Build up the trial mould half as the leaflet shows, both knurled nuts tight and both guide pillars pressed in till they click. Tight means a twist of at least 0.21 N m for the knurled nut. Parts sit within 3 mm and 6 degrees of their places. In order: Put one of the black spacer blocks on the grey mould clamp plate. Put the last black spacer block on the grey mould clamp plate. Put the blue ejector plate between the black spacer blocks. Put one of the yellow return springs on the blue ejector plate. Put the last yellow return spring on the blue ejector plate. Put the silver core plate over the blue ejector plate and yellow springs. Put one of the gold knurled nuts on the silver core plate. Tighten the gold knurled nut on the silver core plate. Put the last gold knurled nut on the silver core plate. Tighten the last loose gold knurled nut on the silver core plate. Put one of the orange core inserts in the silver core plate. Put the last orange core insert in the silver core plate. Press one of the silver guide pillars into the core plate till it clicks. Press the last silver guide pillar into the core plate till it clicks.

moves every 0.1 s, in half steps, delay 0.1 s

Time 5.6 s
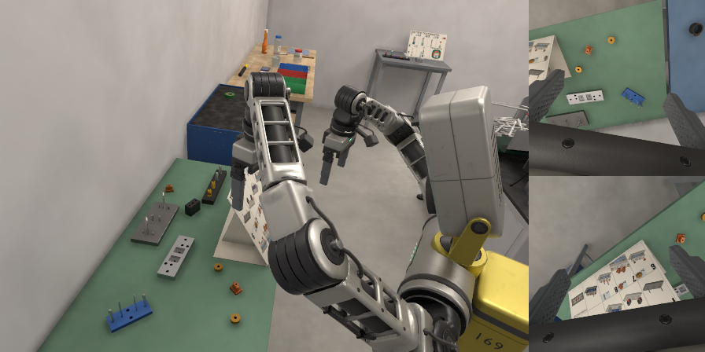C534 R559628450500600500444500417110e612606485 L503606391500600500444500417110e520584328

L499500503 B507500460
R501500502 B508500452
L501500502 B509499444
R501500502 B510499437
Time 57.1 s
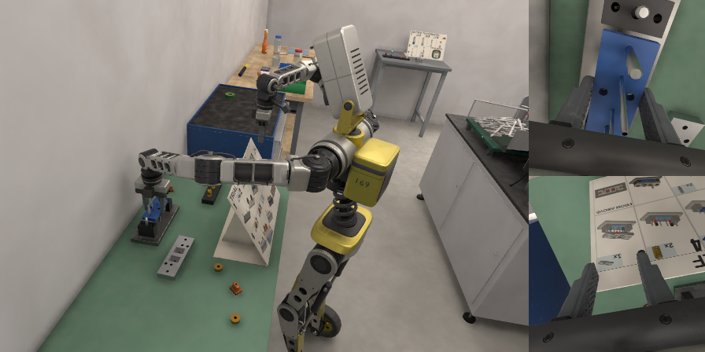C534 R511655547500600500486500401043e562598598 L418711495500600500599500486050e473635453

L499520503
L498522501
L500520500
L503520501
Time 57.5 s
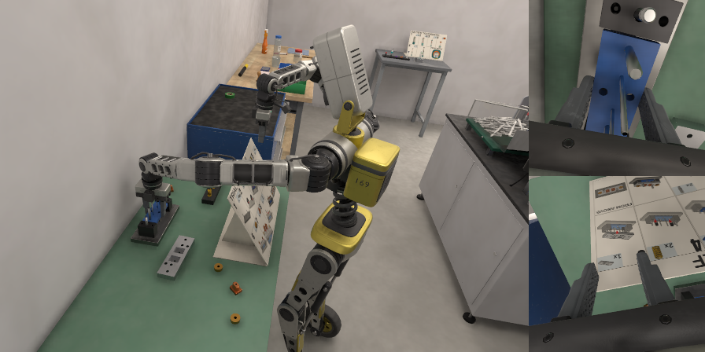C534 R511655547500600500486500401043e562598598 L417716496500600500599500486050e473637455

L501522502
L501522502
L501520502
hold
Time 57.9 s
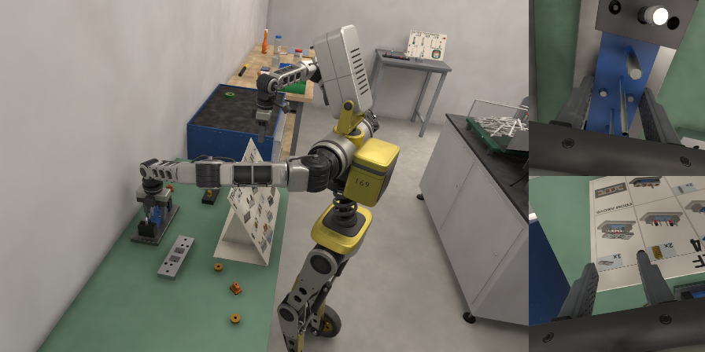C534 R511655547500600500486500401043e562598598 L418721495500600500599500486050e473641457

L500500500
hold
hold
L501500502500500500514
L501500502500500500512
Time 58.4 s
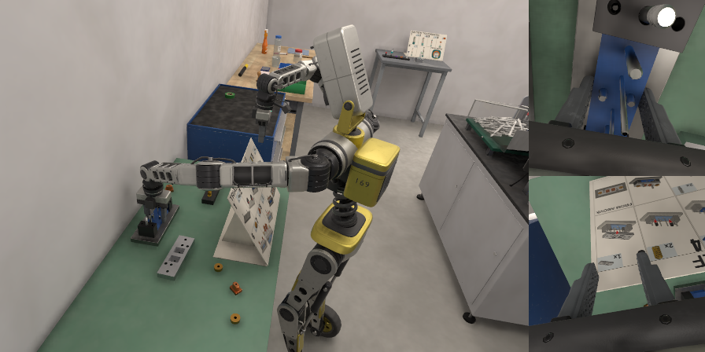C534 R511655547500600500486500401043e562598598 L418723495500600500599500486050e473642457

hold
hold
L502490499
L500466500
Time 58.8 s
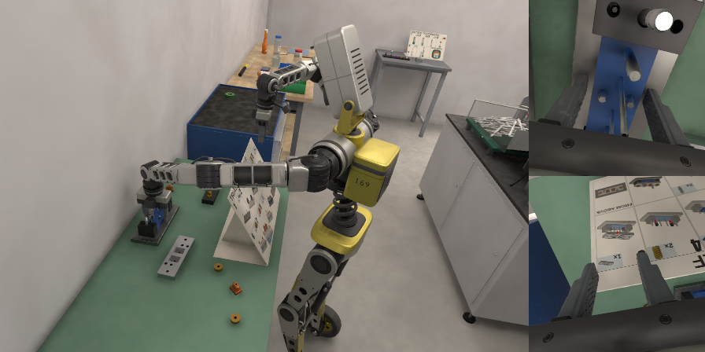C534 R511655547500600500486500401043e562598598 L418723496500600500599500486062e473642457

L500442500
Re500498500 L503426501e499454484
L503418501
L503416501
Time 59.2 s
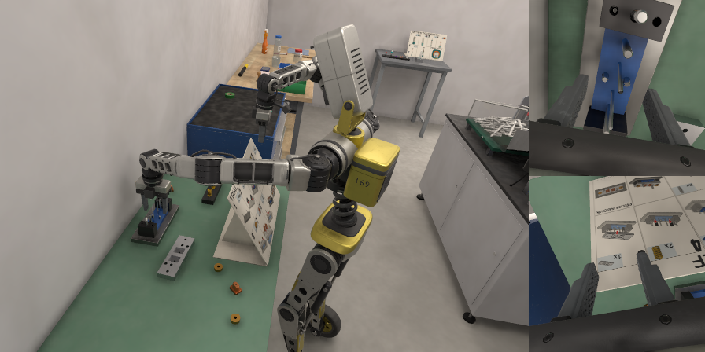C534 R511655547500600500486500401043e562597598 L418709496499600500599501486062e473635454

L516434514499500498484
L540462541
L561492561
L569512567
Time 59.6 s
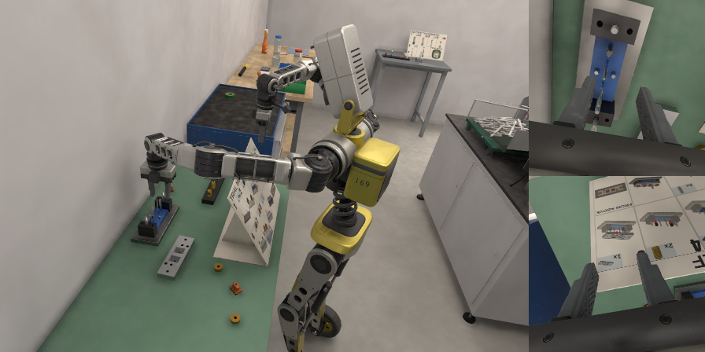C534 R511655547500600500486500401043e562597598 L424698502500600499599500486046e473627451

L572524568
L572528568e500494526
L571528566
L571526566
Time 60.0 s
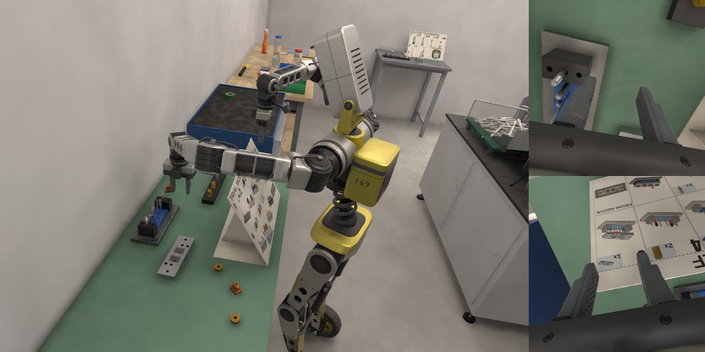C534 R511655547500600500486500401043e562597598 L439703516500600499599500486046e473626455

L569528567
L568528568
L562524563
L552520552
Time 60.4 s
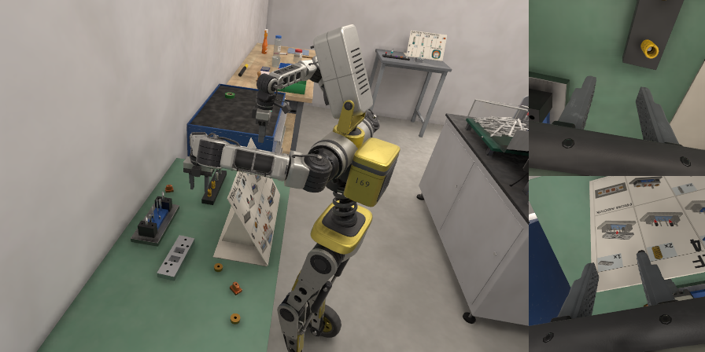C534 R511655547500600500486500401043e562597598 L455709531500600499599500486046e473627465

L538514537
L523508521
L511504510
hold
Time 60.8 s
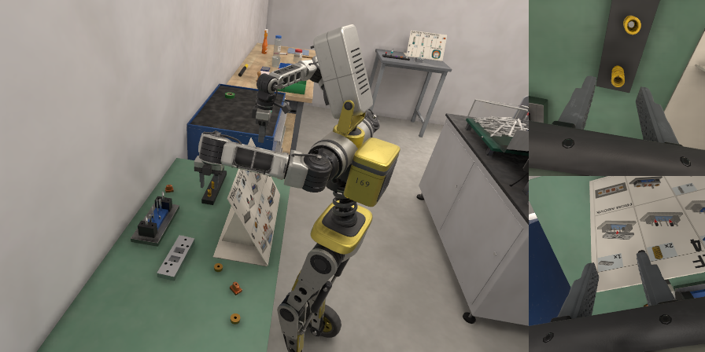C534 R511655547500600500486500401043e562597598 L462711537500600499599500486046e474629472

hold
hold
L499520503
L498536504
L499538503
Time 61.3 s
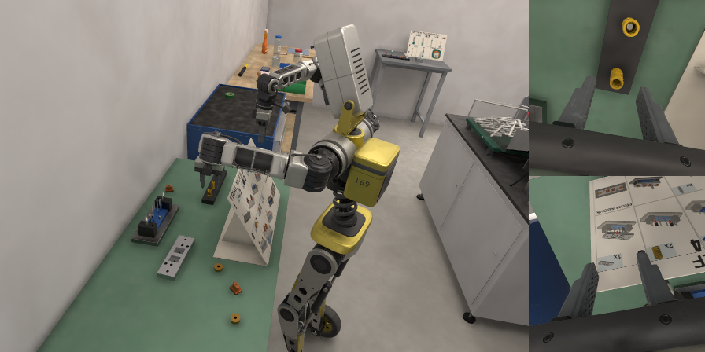C534 R511655547500600500486500401043e562597598 L462713538500600499599500486046e474630473

L499528503503500501500
L498516501
hold
hold
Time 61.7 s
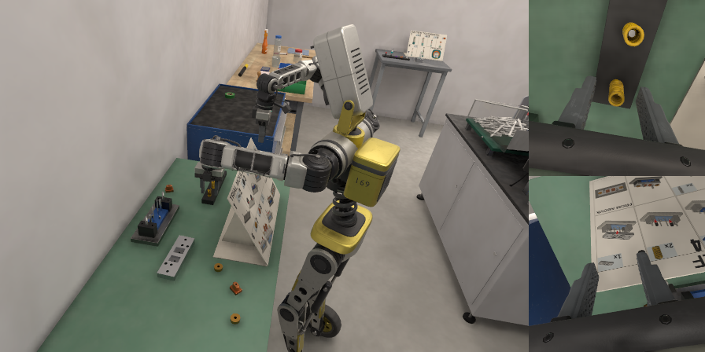C534 R511655547500600500486500401043e562597598 L462719538500600500599500486046e474634474

L500498500500498500460
L500498500500500500460
L500500500500500500460
hold
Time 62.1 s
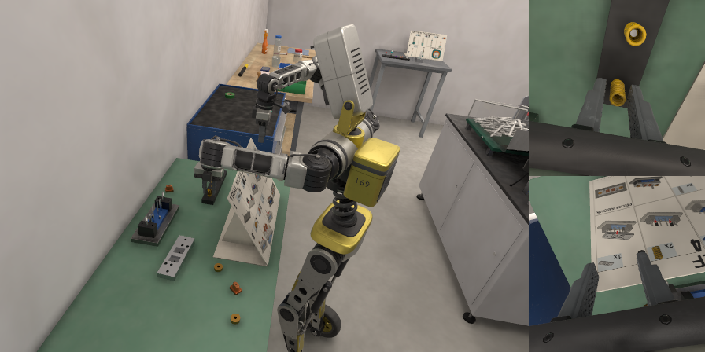C534 R511655547500600500486500401043e562597598 L462719538500600500599500486014e474633474

hold
hold
L500486500
L500472500
L500462500
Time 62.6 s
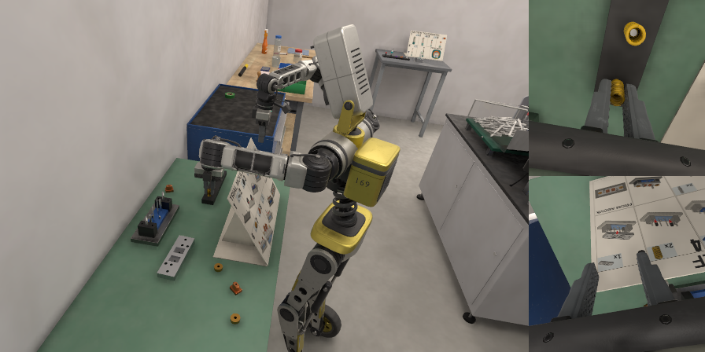C534 R511655547500600500486500401043e562597598 L462718538500600500599500486015e474633474

L500460500
L500460500e501474497
L500460500e502470499
L500474500e501484497
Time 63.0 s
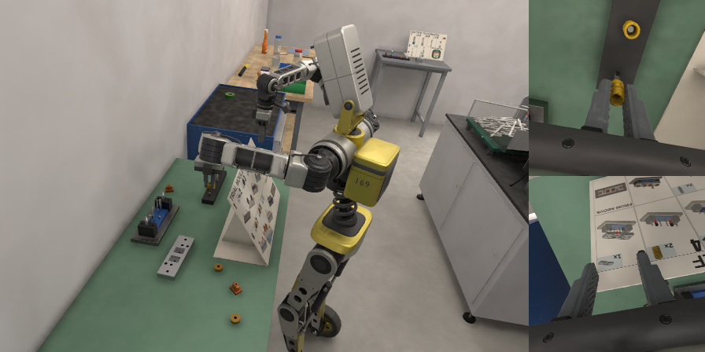C534 R511655547500600500486500401043e562597598 L462711538500600500599500486015e474628472

hold
hold
hold
L492482488
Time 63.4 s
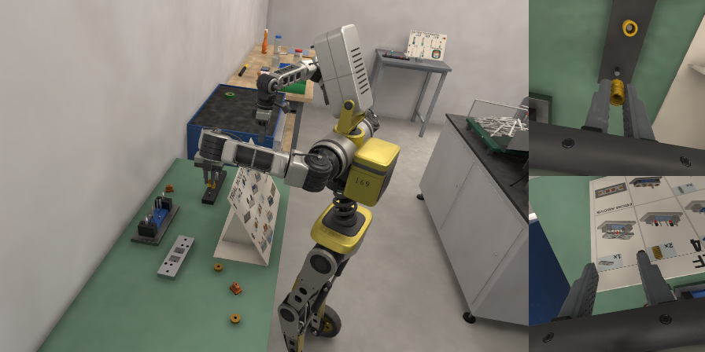C534 R511655547500600500486500401043e562597598 L461706538500600500599500486015e474626472

L482468476
L462468456
L447480436
L441488426
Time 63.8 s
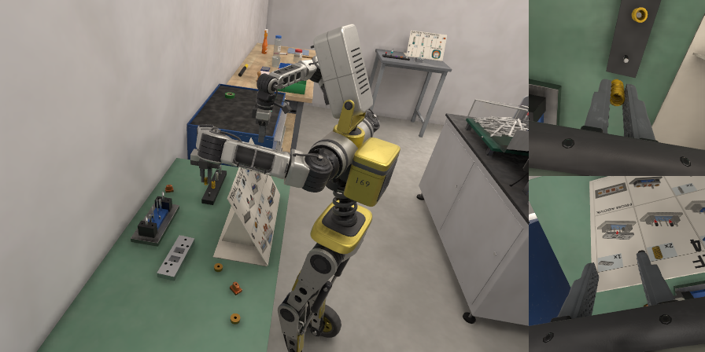C534 R511655547500600500486500401043e562597598 L457702533500600500599500486015e473624466

L440492425
L437492424
L435492425
L435494425
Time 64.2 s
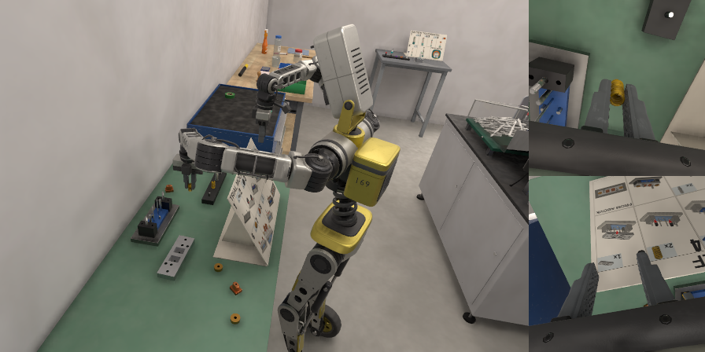C534 R511655547500600500486500401043e562597598 L444699517500600501599500486015e473624454

L437494424e504502466
L437494424e504500473
L435494428e503506482
L436494427e501506487
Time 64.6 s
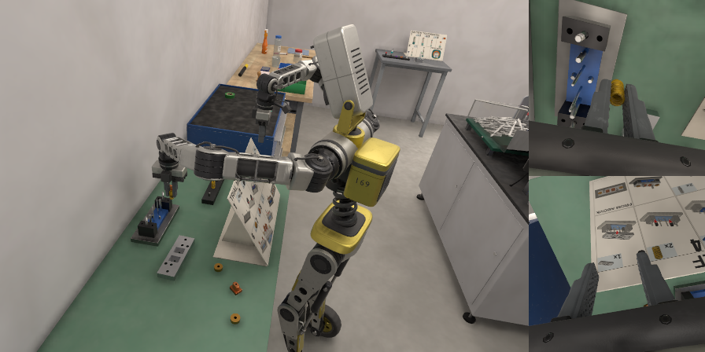C534 R511655547500600500486500401043e562597598 L430698501500600501599500486015e474625446

L439498427
L457512444
L476526466
L488526484
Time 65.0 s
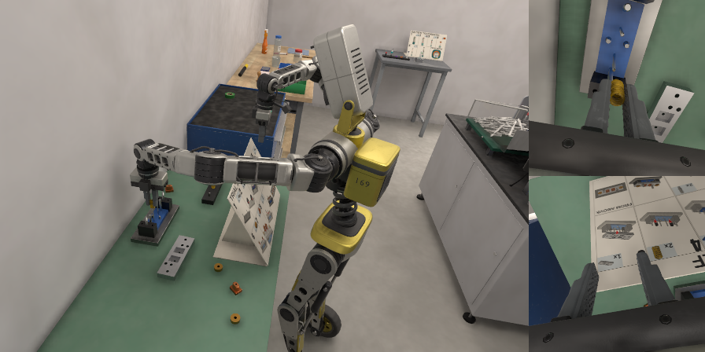C534 R511655547500600500486500401043e562597598 L417698486500600501599500486015e474627444

L495518496
L498510501
L500506500
hold
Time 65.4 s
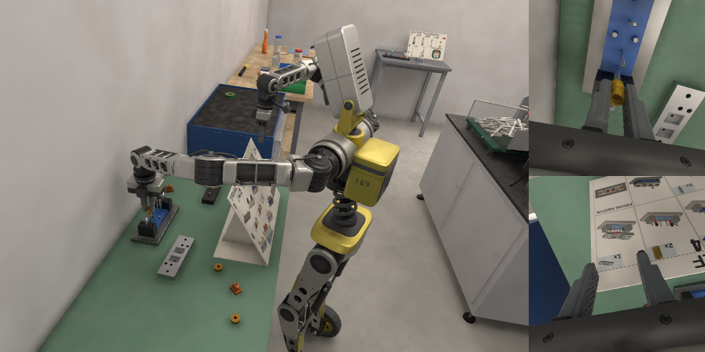C534 R511655547500600500486500401043e562597598 L416702484500600500599500486015e474630445

L500502500
hold
hold
L501502502
L504502502
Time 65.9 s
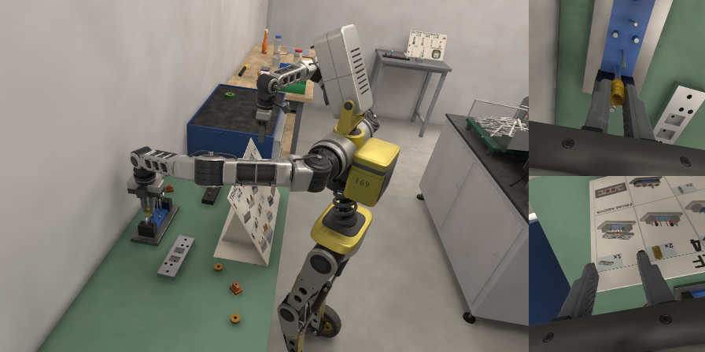C534 R511655547500600500486500401043e562597598 L416703484500600500599500486015e474630445

L504502502
hold
hold
L499500498
hold
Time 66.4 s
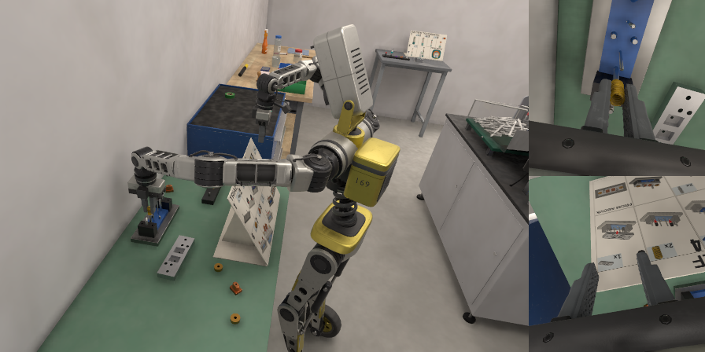C534 R511655547500600500486500401043e562597598 L416703484500600500599500486015e474630445

L499500498
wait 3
L500506500497500499500
L500514500
L500526500
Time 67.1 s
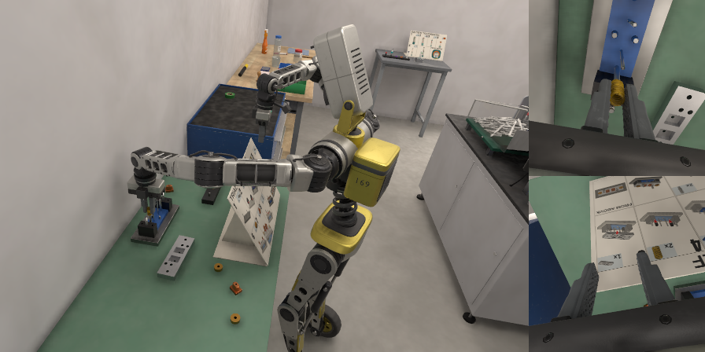C534 R511655547500600500486500401043e562597598 L416704484500600500599500486015e474630445

L500536500
L500542500
L500542500
L501536502
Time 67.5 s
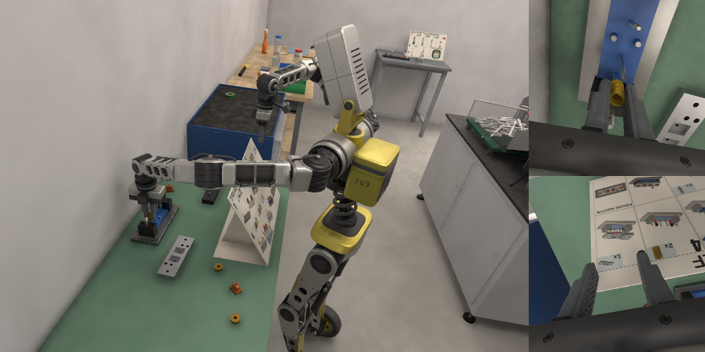C534 R511655547500600500486500401043e562597598 L416711484500600499599500486015e473634447

L501528502
L500514500
L498504501
hold
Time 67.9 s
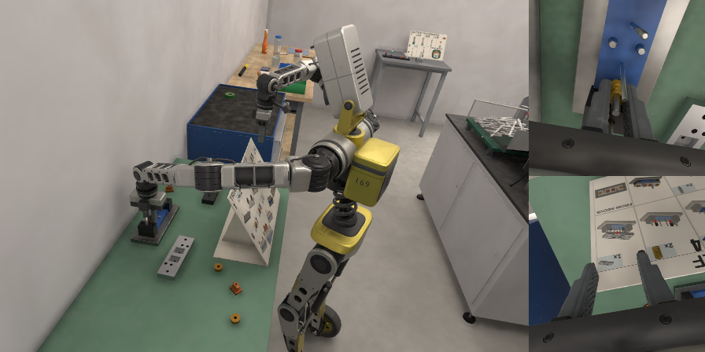C534 R511655547500600500486500401043e562597598 L416717484500600499599500486015e473637448

hold
L500500500500500500515
L500500500500500500513
hold
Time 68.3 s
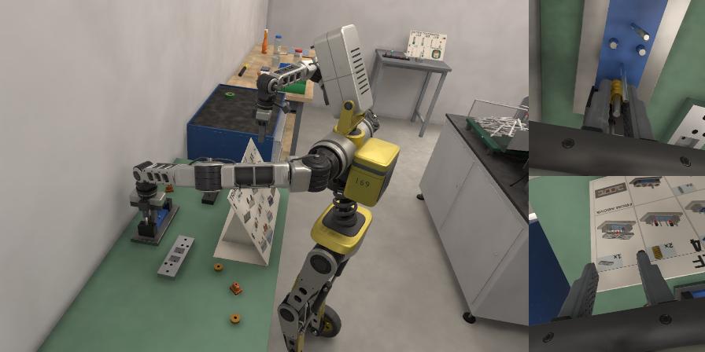C534 R511655547500600500486500401043e562597598 L416717484500600499599500486020e473637449

hold
L502496499
L501474497
L501446497
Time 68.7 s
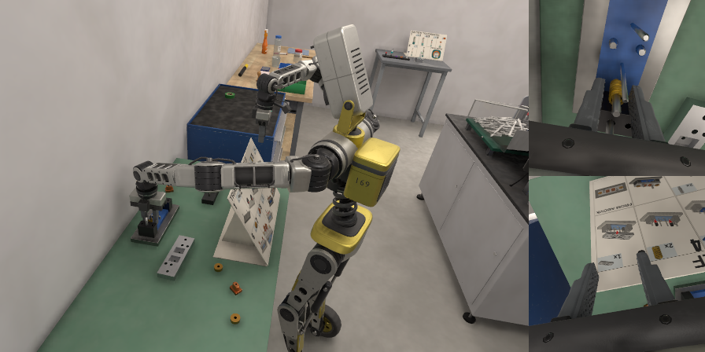C534 R511655547500600500486500401043e562597598 L416717484500600499599500486028e473637448

L503422505
L510414515500500500518
L526428540
L545450566
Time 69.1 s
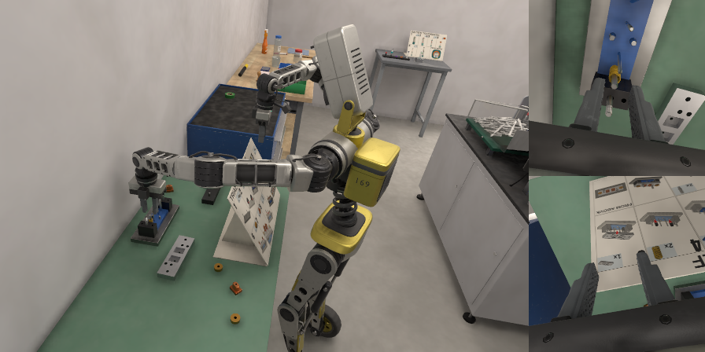C534 R511655547500600500486500401043e562597598 L417702485500600499599500486028e474630445

L556474583e500472522
L559492588
L559500588
L560500585
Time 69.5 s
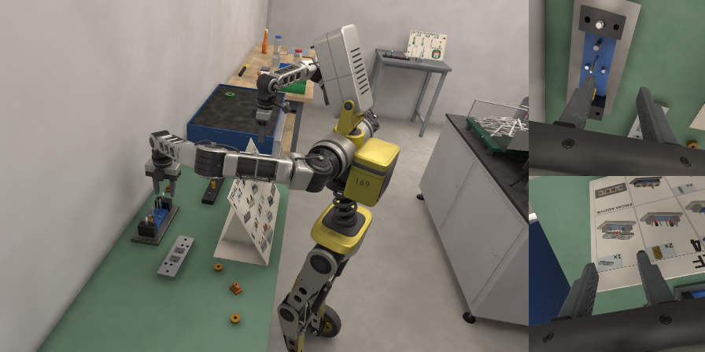C534 R511655547500600500486500401043e562597598 L427695499500600499599500486046e474624449

L562500586
L561500587
L561502587
L561504584e504492562
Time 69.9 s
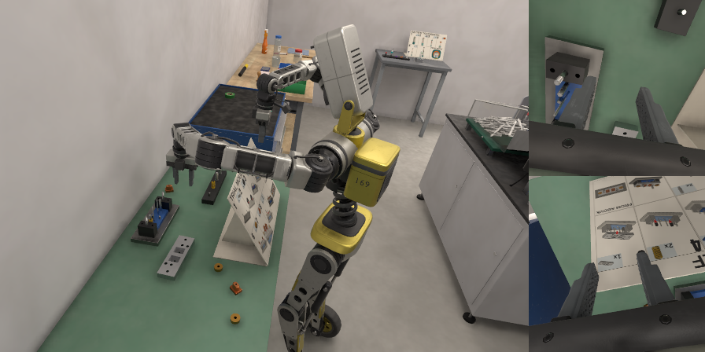C534 R511655547500600500486500401043e562597598 L441695520500600499599500486046e473623459

L562504586
L562504589
L559516588
L554532580
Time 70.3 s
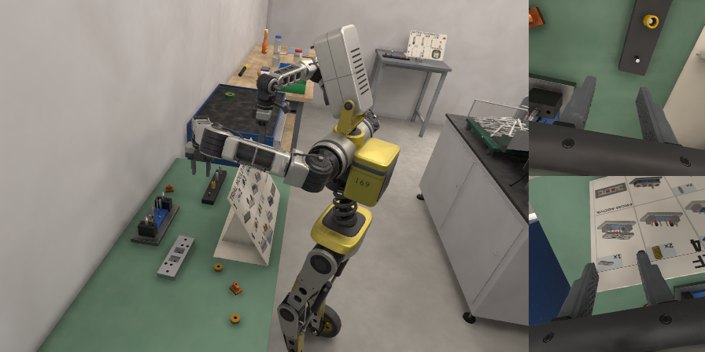C534 R511655547500600500486500401043e562597598 L455696539500600499599500486046e475622473

L537550557
L521562532
L506556513
L502540503
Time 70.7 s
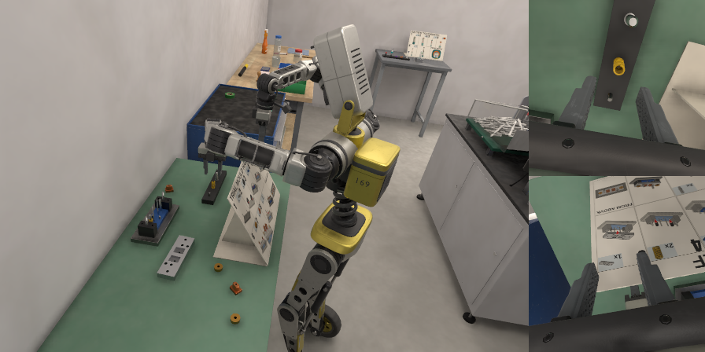C534 R511655547500600500486500401043e562597598 L464706552500600499599500486046e478628486

L500520500
L500508500
hold
hold
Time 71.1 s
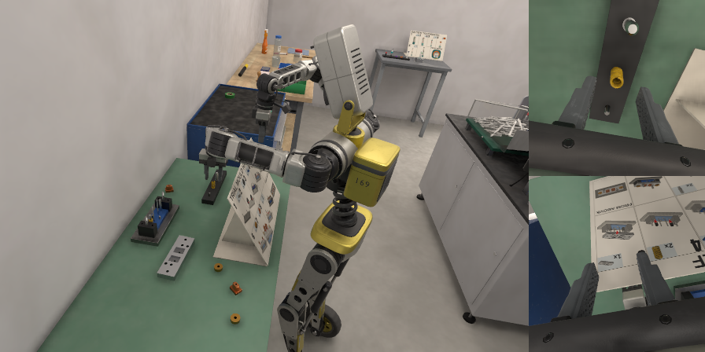C534 R511655547500600500486500401043e562597598 L464711553500600499599500486046e478632487

L500518500
L499536503
L499540503
L501530502503500501500
